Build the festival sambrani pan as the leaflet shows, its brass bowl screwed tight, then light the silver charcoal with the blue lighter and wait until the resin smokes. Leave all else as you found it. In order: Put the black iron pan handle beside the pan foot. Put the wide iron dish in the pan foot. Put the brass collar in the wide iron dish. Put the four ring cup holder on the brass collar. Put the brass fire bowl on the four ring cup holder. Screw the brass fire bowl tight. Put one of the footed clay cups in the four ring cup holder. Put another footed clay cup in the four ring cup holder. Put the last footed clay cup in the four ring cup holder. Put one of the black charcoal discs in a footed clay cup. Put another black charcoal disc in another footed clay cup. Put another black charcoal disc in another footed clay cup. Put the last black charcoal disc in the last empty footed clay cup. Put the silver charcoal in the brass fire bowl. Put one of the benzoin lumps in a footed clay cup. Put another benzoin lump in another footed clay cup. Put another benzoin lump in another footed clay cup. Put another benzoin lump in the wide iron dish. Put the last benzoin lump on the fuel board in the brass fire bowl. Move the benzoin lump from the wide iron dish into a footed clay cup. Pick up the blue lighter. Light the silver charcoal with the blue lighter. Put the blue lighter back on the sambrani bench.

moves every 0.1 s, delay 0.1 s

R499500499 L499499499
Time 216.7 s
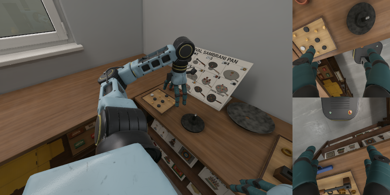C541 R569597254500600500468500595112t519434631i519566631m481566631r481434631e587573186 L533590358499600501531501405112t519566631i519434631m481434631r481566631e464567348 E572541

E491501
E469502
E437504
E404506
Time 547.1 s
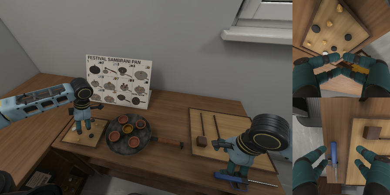C545 R572620286500600501516499599065t519459632i519541631m481541631r481459631e623565228 L418624325470594485549501413002t519509609i519491609m481494611r481506611e381562280 E512545

Lt500501505i500500505m500499503r500501503
Lt500515516i500484517m500484516r500516516
Lt500537522i500461523m500460522r500539522
Lt500552516i500451518m500448517r500551517
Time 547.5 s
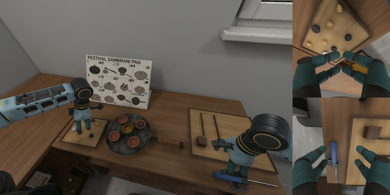C545 R572620286500600501516499599065t519459632i519541631m481541631r481459631e623565228 L418624325470594485549502413013t519515620i519486620m481487620r481514620e381562280 E512545

Li500456507m500454506r500546506
hold
Lt500510498i500486497
hold
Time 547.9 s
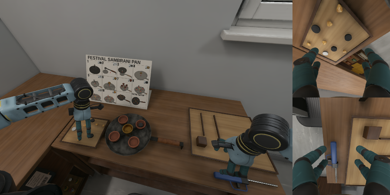C545 R572620286500600501516499599065t519459632i519541631m481541631r481459631e623565228 L418624325470594485549502413107t519562632i519438632m481437632r481563632e381562280 E512545

Lt500501499i500500499m500501499r500499499
L500499499501501498500t500488500i500512500m500512500r500488500
L501499499502502496500
L501499498503503491500t500489500i500511500m500512500r500488500
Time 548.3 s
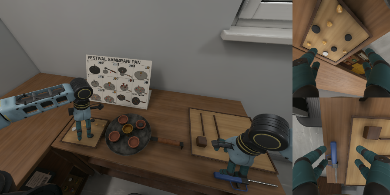C545 R572620286500600501516499599065t519459632i519541631m481541631r481459631e623565228 L418624325471594485548502413101t519558631i519441632m481441631r481559631e381562279 E512545

L502499497504504487500t500489500i500510500m500511500r500489500
L502499497505505484500t500489500i500511500m500511500r500489500
L502499497506506482500t500489500i500511500m500511500r500488500
L502499497506507480500t500489500i500511500m500511500r500489500
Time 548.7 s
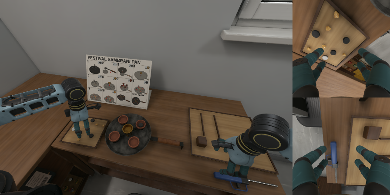C545 R572620286500600501516499599065t519459632i519541631m481541631r481459631e623565228 L419624324484598491544499410074t519544631i519454632m481454631r481546631e378560274 E512545

L503499497506507480500t500489500i500511500m500511500r500489500
L503500497506507480500t500489500i500511500m500511500r500488500
L503500497506506480500t500489500i500511500m500512500r500488500
L503500497507506479500t500495500i500507500m500506500r500495500
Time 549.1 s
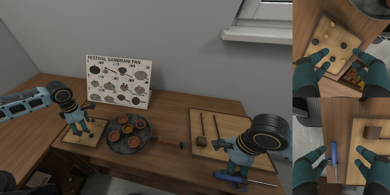C545 R572620286500600501516499599065t519459632i519541631m481541631r481459631e623565228 L421625324505600498536496407048t519531631i519467632m481467632r481533631e374555265 E512545

L502499497507506479500t500495500i500506500m500506500r500495500
L502500497507507479500t500497499i500504499m500504499r500497499
L502500497507507480500t500493498i500508498m500509498r500491498
L502501497507507480500t500499500i500502500m500502500r500498500
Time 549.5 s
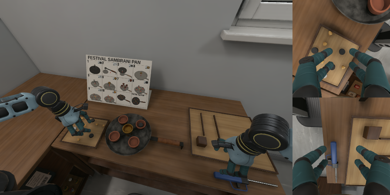C545 R572620286500600501516499599065t519459632i519541631m481541631r481459631e623565228 L422624323528596504528496404035t519525631i519473631m481474631r481527631e372550257 E512545

L501501497506506480500
L501501498506506480500t500503501
L501501498506506480500m500499500
L501502498507507480500
